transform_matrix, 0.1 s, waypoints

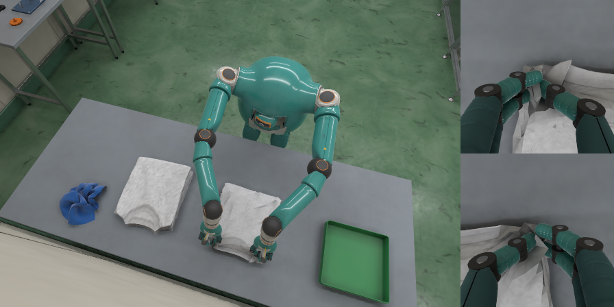R 755 -104 54, 34 0 -94, 0 -100 0, 0, tips 0 -8 145, 12 6 146, -12 6 146. L 751 119 55, 34 0 -94, 0 -100 0, 0, tips 0 6 144, 12 -2 145, -12 -7 147. Base. Camera 914 26 1218, -45 -13 -88, -29 96 1
right matrix: 0.939 0.000 0.343 0.755 -0.001 -1.000 0.004 -0.104 0.343 -0.004 -0.939 0.054; gripper: 0.000; thumb: 0.000 -0.008 0.145; index: 0.012 0.006 0.146; middle: -0.012 0.006 0.146
left matrix: 0.940 0.000 0.342 0.751 0.000 -1.000 0.001 0.119 0.342 -0.001 -0.940 0.055; gripper: 0.000; thumb: 0.000 0.006 0.144; index: 0.012 -0.002 0.145; middle: -0.012 -0.007 0.147
base: 0.000 0.000 0.000

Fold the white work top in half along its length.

right matrix: 0.943 0.000 0.332 0.756 0.000 -1.000 0.000 -0.106 0.332 0.000 -0.943 0.054; thumb: 0.000 0.000 0.141; index: 0.012 0.000 0.144; middle: -0.012 0.000 0.144
left matrix: 0.945 0.000 0.329 0.751 -0.001 -1.000 0.001 0.121 0.329 -0.002 -0.945 0.055; thumb: 0.000 -0.009 0.136; index: 0.012 0.007 0.140; middle: -0.012 0.007 0.140
